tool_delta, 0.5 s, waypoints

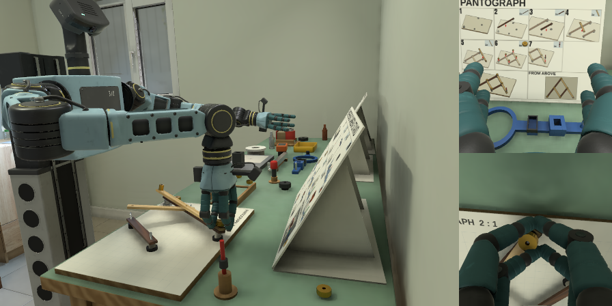R -33 286 663, 0 100 0, -29 0 -96, 0, tips 18 -6 129, 19 4 131, -19 10 127, -19 1 126. L 235 159 1338, 93 12 -35, -35 0 -94, 112, tips 19 66 131, 19 -66 131, -19 -66 131, -19 66 131. Base. Camera 326, -1 20 98, 100 5 0

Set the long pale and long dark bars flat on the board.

R502512503500500583500t500514493i500476485m500489495r500510494 L498500503500500500500 B500500500
